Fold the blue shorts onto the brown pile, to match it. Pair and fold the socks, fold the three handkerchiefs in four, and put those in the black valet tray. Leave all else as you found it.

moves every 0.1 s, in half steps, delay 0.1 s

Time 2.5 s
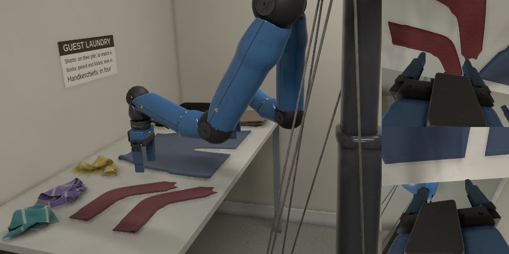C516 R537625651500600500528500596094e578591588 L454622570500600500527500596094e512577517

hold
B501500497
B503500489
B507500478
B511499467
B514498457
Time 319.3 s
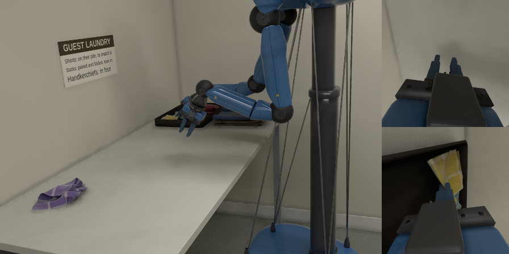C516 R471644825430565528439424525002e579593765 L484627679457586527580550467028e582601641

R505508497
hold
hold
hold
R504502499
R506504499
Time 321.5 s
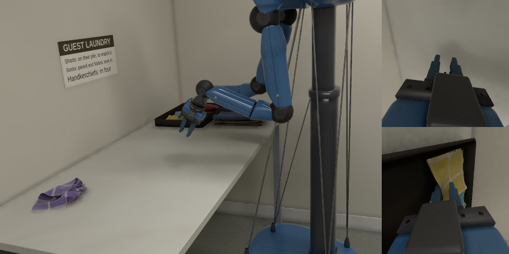C516 R475646823431567528438426525020e582595764 L484627679457586527580550467028e582601641

R534492485
R540484484500500498503
R538468484499500494500
R532450485498500492506
R528442486496500491500
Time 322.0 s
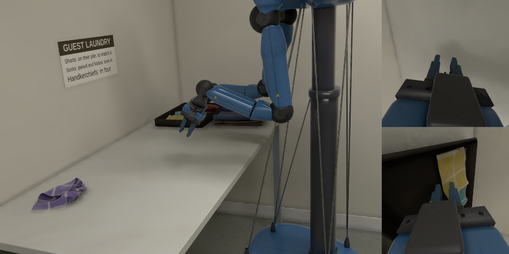C516 R484642820432568527437427526020e590598759 L484627679457586527580550467028e582601641

R521442483496500491503
R514446481496500491500
R508450478496500491500
R504460481496500493500
R501472485497500495500
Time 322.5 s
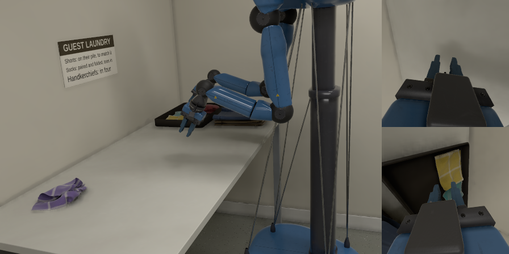C516 R490627815439575525431434528028e592599757 L484627679457586527580550467028e582601641

R500486492
R500496498500500500505
hold
R500500500
hold
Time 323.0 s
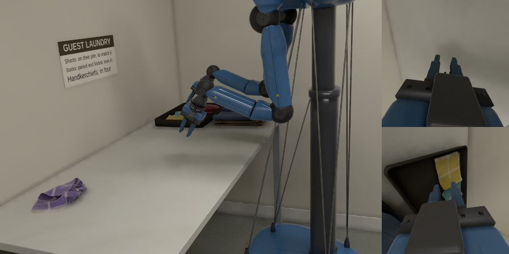C516 R490623813440576524429435529028e591599757 L484627679457586527580550467028e582601641

R500500500500500500505
R500500500500500500497
hold
hold
R501496496494498499500 L493498495
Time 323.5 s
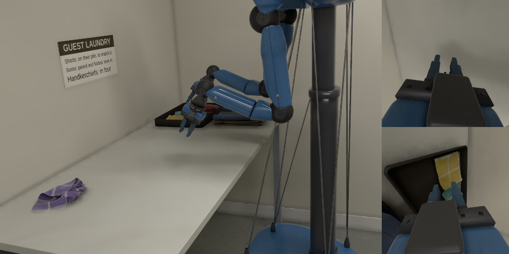C516 R490624813440576524429435529030e591599757 L484627679457586527580550467028e582601641

R502492489487496499500 L481496488500500502500
R503488485480494500500 L469494480501498504500
R504486479473492499500 L460492476501498504500
R503486475469490498504 L454492473499498506500
R504486471465488499500 L451494469499498506500
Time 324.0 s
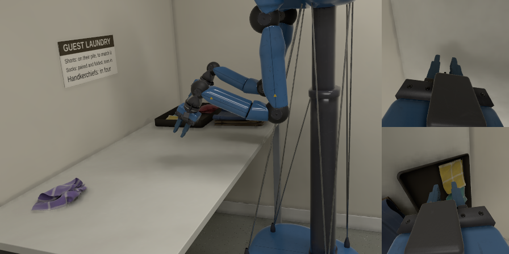C516 R491621808440580507427442536030e589598760 L476626674454585527579552468028e578601643

R504486469465488499500 L450496467501498506500
R503486467465490499500 L450496465501498506500
R501484465465490499500 L450498465499498506500
R503486465465488499500 L448498466499498506500
R501488465465488499500 L446496466499498506500
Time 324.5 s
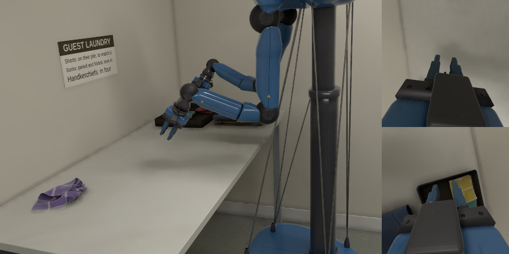C516 R492618800442578478423455545034e585596765 L464625666450582527577557469028e569602645

R501490465465490499500 L448498466499498506500
R501490463465490499500 L448500466499500506500
R500488461465488499500 L448500464501500506500
R500490459467488499500 L448500464501498506500
R499490457467490499500 L447502462
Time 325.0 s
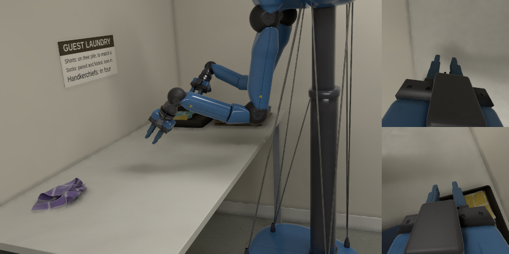C516 R492614789447564445417473549034e582593770 L447625655445579527573561470028e558601645

R499490455465490499500 L445506462499498504500
R497492454465488499500 L445508462499498506500
R496494452465488499500 L445510462501498506500
R496492452465490501504 L445510462501498506500
R495492454467490501500 L450510463499498504500
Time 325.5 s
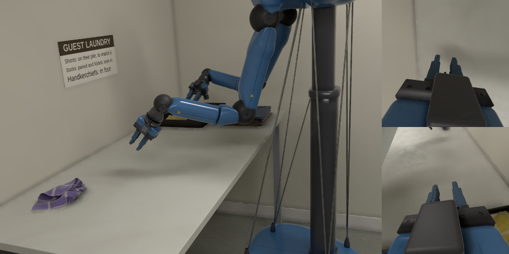C516 R491612776455542422412490546034e579592771 L432628644441576526571565472028e545598642

R495494458471492500500 L454510467499498504500
R497496466477494499500 L464508475
R499498476484494499497 L476506483500500502500
R500498488 L488502490500500502500
hold
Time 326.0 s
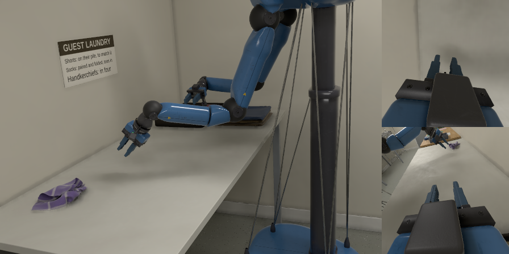C516 R490611767461524411409500541038e577591771 L422630637439575526569567472028e536595638

hold
hold
hold
hold
R500500500 B500502500
B500509500
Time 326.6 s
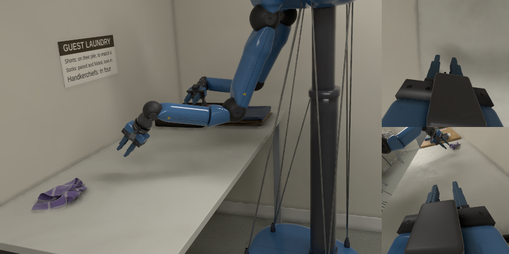C516 R490611767461524411409500541035e577591771 L422630637438574525569567472028e536595638

B500519500
B500528500
B500536500
B500544501
B500550501
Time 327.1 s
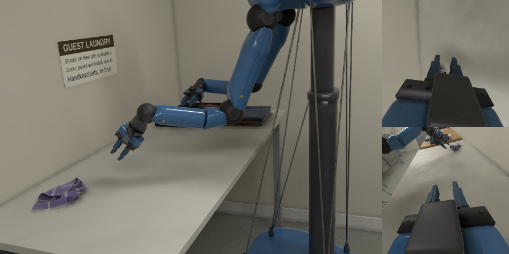C516 R485611754461524411409500541035e572591760 L416630624438574525569567472028e531595627

B500554500
B501556500
B501556500
B500556500
B500554500
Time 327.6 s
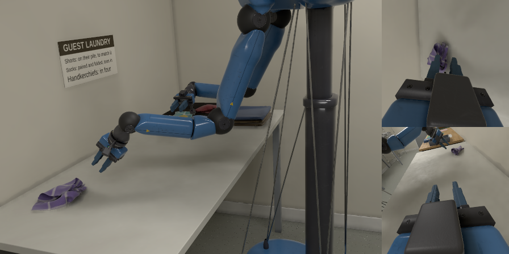C516 R472611725461524411409500540035e560591732 L404630595438574525569567472028e520595600

B500549501
B500543501
B500536500
B500528500
B500518500
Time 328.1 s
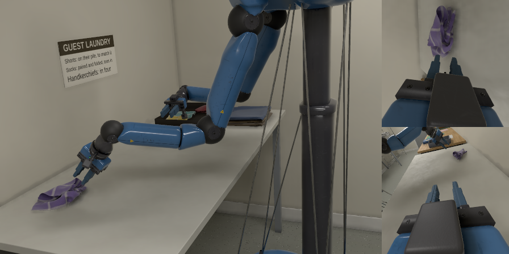C516 R463611702461525411409500540035e551591708 L395630572438574526569567473028e510595576

B500508500
hold
hold
hold
hold
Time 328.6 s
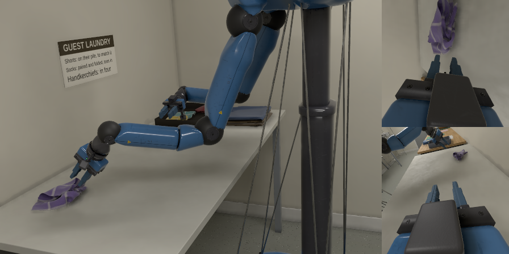C516 R462611700461524411408500540035e549591704 L394630570438574525569567472028e508595571

hold
hold
hold
hold
L499502506501496504500
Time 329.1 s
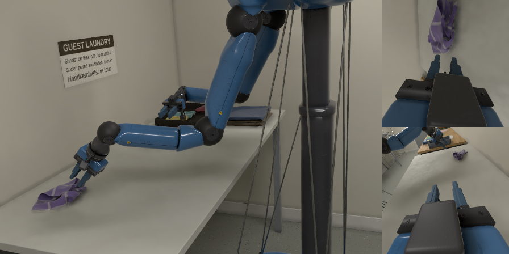C516 R462611699461524411408500540035e549591704 L394630569438574525569567472028e508595571

L496506511501494506503
L493510516502490510500
L488512521503486514497
L487516525503484516500
L487516527504482518495
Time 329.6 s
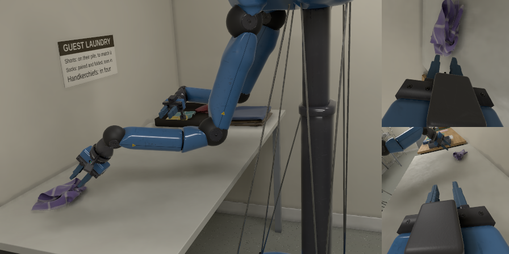C516 R462611699461524411408500540035e549591704 L392633574430568520565573480029e512596573

L488518529504482520500
L488518529504482520491
L489516525504484518500
L490514522503486516500
L491510518502488512500
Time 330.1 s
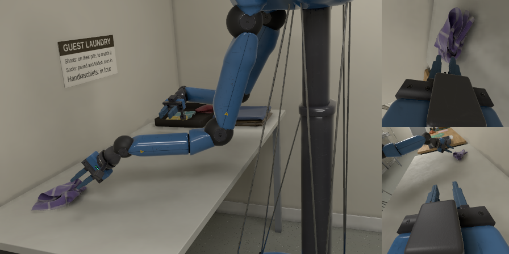C516 R462611699461524411408500540035e549591704 L388638581417554510554584492022e517598577

L495506513502492508500
L497502507501496504500
hold
hold
hold
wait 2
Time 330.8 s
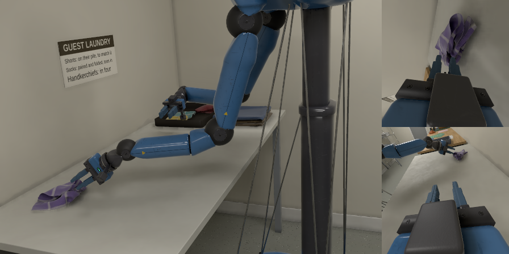C516 R462611699461524411408500540035e549591704 L387639584414550506550587496022e517598579

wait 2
L498502498
L492506500
L486512503
L482514504502500500500
L480516504
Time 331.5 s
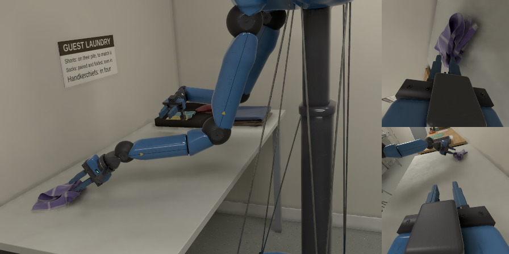C516 R462611699461524411408500540035e549591704 L385641584414550506550587496022e515598579

L478514502
L478514502
L478512501
L484510501
L490506500
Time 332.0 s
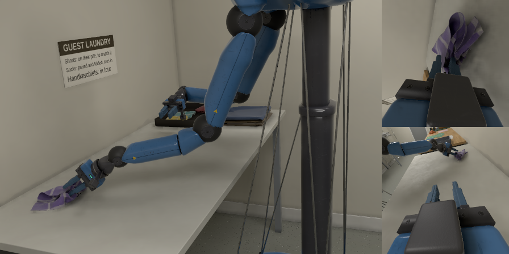C516 R462611699461524411408500540035e549591704 L379645584414550507550587497022e507595579

L494502501
L498498500
hold
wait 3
L500500500498500500488
L500500500498498500478
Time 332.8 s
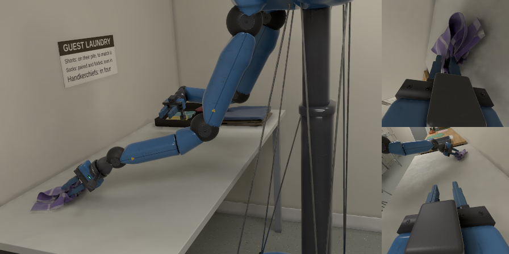C516 R462611699461524411408500540035e549591704 L378645585414550507550587497022e505594579

L500500500
hold
hold
hold
hold
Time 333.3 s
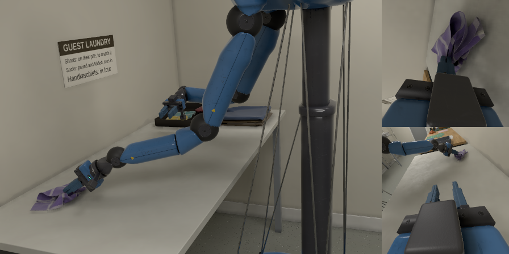C516 R462611699461524411408500540035e549591704 L378645585414550505550587496002e505594579

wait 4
L502486500
L502470500
L504450499500502502500
L506436501
L509428502500502500500
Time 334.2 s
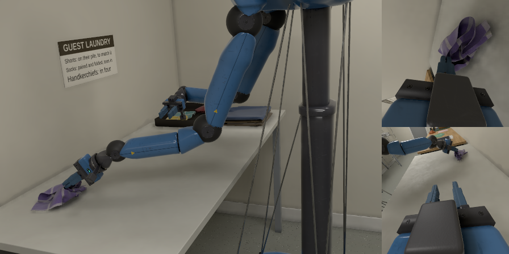C516 R462611699461524411408500540035e549591704 L378637585413550506549587496002e507595579

L509422504500504498500
L510420508500506498500
L513420514
L516422519500504500500
L519422523500506498500
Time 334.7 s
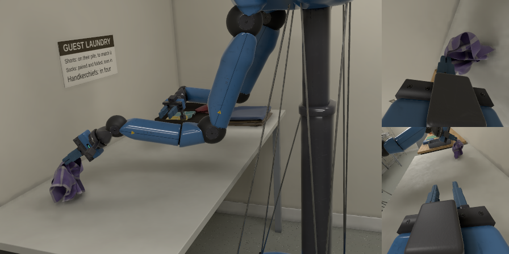C516 R462611699461524411408500540035e549591704 L382616587414551509550586494002e511596579

L522424526500506498500
L522426526500506498500
L522430528500506498500
L525434530500506500500
L527438531500506500500
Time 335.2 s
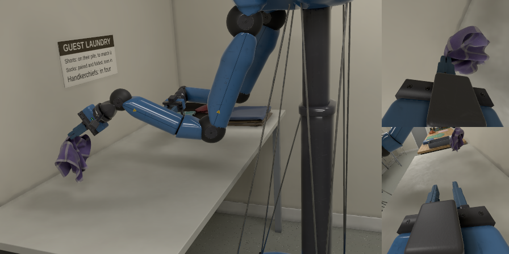C516 R462611699461524411408500540035e549591704 L388595595416552513551585491002e511596581

L530440535502506498500
L533440540502506498500
L536442544500506498500
L539442549500506498500
L541444551500506498500
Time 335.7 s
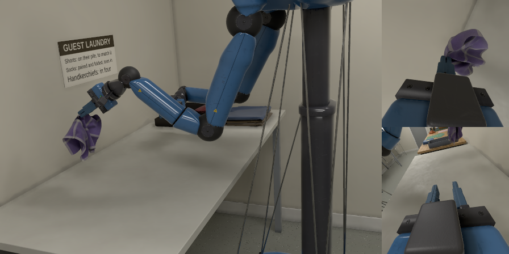C516 R462611699461524411408500540035e549591704 L397579605417553518552585488002e509595583

L542448553500506498500
L544452554500506498500
L546458556500506498500
L546464556500506498500
L548472553500506498500
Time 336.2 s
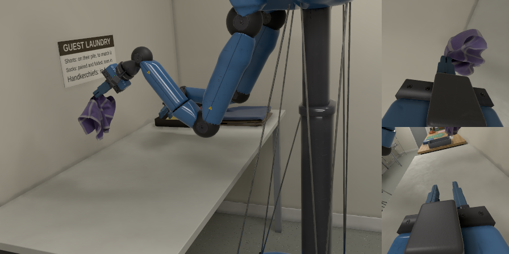C516 R462611699461524411408500540035e549591704 L409566621419555522552584485002e507594590

L548478553500506498500
L550482553500506498500
L552486553500506498500
L552488553500506498500
L554488554500506498500
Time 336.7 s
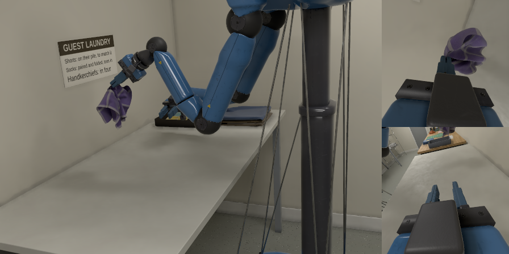C516 R462611699461524411408500540035e549591704 L423560635421556526553583482002e508593597

L558490555500506498500
L560492553
L558494551500504500500
L552494546500506498500
L540496537500506498500
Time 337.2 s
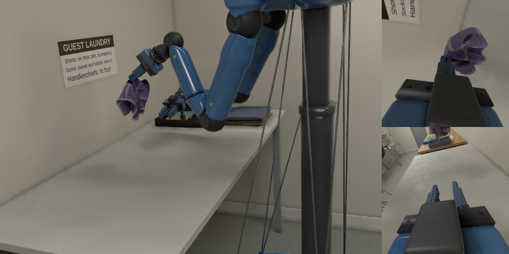C516 R462611699461524411408500540035e549591704 L439558650423557529553582479002e514593604

L528500525
L515500513
hold
hold
L500500498
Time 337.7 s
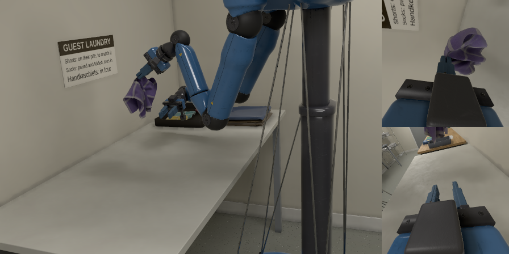C516 R462611699461524411408500540035e549591704 L444558655424557531553582478002e516593607

hold
hold
hold
hold
hold
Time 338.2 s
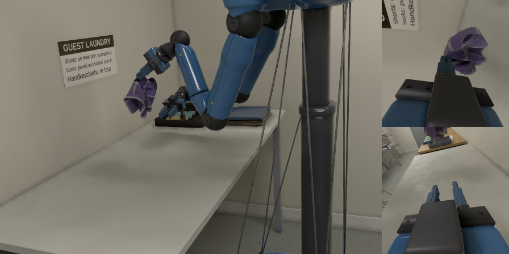C516 R462611699461524411408500540035e549591704 L444558655424557531553582478002e516593607

hold
hold
hold
hold
hold
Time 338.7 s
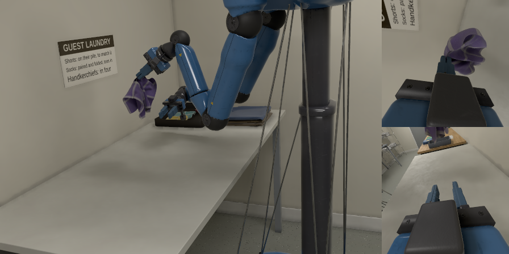C516 R462611699461524411408500540035e549591704 L444558655424557531553582478002e516593607

B500495500
B500486500
B500477501
B500468501
B500460500
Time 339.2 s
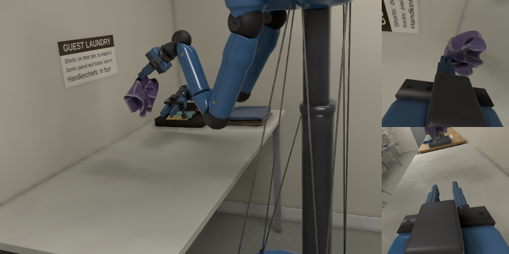C516 R464611705461525411408500540035e551591709 L446558660424557531553582479002e518593612

B500454500
B500450501
B500447502
B500445501
B500445501
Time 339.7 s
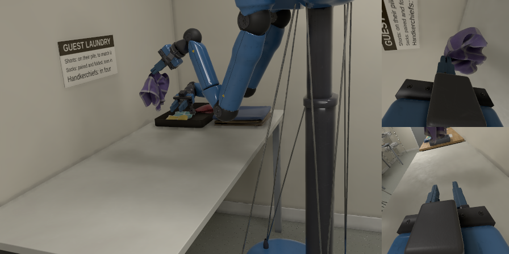C516 R475611731461524411408500540035e560591733 L457558686424557530553582479002e528593636

B500448501
B500452501
B499457500
B499464500
B500472501
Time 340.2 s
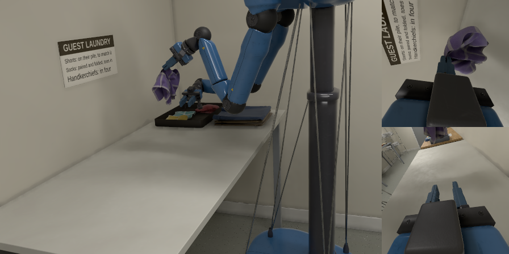C516 R484611754461524411408500540035e571591758 L466558710424557530553582478002e539593661

B501481501
B500490500
hold
hold
hold
